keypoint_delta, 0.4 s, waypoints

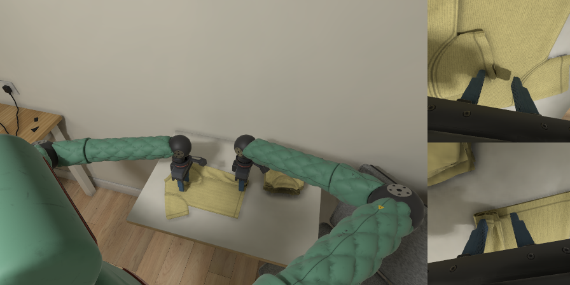R 79 989 689, -3 99 -10, -29 -10 -95, 40. L -165 990 697, -3 99 -10, -29 -11 -95, 46. Base. Camera 1017, -3 73 68, 100 4 0

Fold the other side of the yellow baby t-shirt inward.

R503500503502502507497500492 L500485494499501500499501500 B500500500
